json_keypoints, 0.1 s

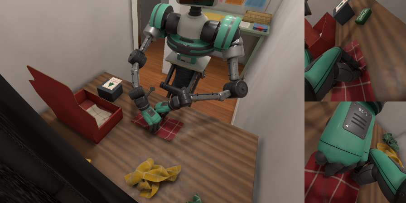R 548 52 16, 1 1 -100, 14 99 1, 0, tips 16 35 124, 21 50 126, 4 51 125, -12 47 122, -28 49 109. L 462 49 16, 1 -1 -100, -15 99 -1, 2, tips 14 -35 125, 21 -51 126, 4 -51 126, -13 -48 122, -28 -49 109. Base. Camera 989 275 694, -62 -34 -70, -51 86 4
{"right": {"points": [547.5, 51.1, 135.7, 546.8, 41.9, 15.6, 549.7, 61.9, 15.8], "thumb": [15.9, 35.3, 124.2], "index": [20.7, 50.5, 125.6], "middle": [4.4, 50.6, 125.0], "ring": [-12.2, 47.4, 121.8], "little": [-27.9, 49.2, 109.3]}, "left": {"points": [460.3, 50.1, 136.5, 460.0, 60.3, 16.4, 463.3, 38.6, 16.5], "thumb": [14.2, -34.5, 125.4], "index": [21.4, -51.5, 125.8], "middle": [4.0, -51.5, 126.1], "ring": [-12.5, -47.8, 121.5], "little": [-27.8, -48.9, 109.5]}, "base": [0.0, 0.0, 0.000]}

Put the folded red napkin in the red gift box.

{"right": {"points": [548.6, 50.1, 141.3, 548.0, 41.0, 21.2, 550.8, 60.8, 21.4], "thumb": [15.8, 45.9, 120.6], "index": [20.1, 43.3, 122.7], "middle": [4.6, 47.5, 123.6], "ring": [-12.2, 47.8, 121.7], "little": [-27.8, 49.2, 109.4]}, "left": {"points": [460.8, 50.1, 141.1, 460.3, 59.4, 21.0, 463.3, 39.6, 21.2], "thumb": [16.2, -50.5, 121.4], "index": [20.3, -46.3, 123.9], "middle": [4.1, -46.5, 124.0], "ring": [-12.4, -47.0, 121.2], "little": [-27.8, -48.8, 109.5]}}
